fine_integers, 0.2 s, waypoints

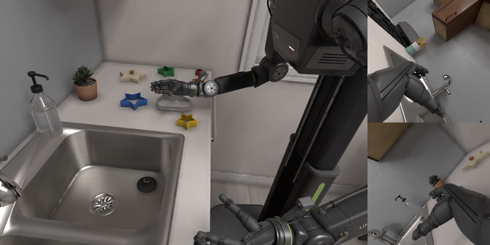R 477 -152 1042, 70 71 5, 71 -70 -1, 81, tips 13 -10 103, 18 89 104, 3 90 105, -11 90 102, -24 88 86. L 346 410 1072, 84 -51 17, -52 -86 -3, 81, tips 13 10 103, 18 -89 104, 3 -89 105, -11 -90 102, -24 -88 86. Base. Camera 427 674 1472, -4 -82 -58, -100 2 5
47675,-15198,104170,-17035,-7045,-17935,8060,1252,-1034,10329,1776,8899,10427,330,8963,10528,-1056,8990,10218,-2364,8785,8575,34595,41037,107222,17250,-5180,20753,8060,1263,1030,10332,1775,-8899,10427,333,-8948,10526,-1057,-9013,10209,-2365,-8787,8574,0,0,0

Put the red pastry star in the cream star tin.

47664,-15204,104174,-17029,-7042,-17939,8060,1252,-1034,10329,1626,8899,10427,330,7563,10378,-1056,8190,10268,-2364,8535,8676,34583,41033,107228,17252,-5190,20756,8060,1263,1028,10332,1775,-8898,10428,334,-8947,10526,-1057,-9014,10208,-2365,-8787,8575,-10,-9,0
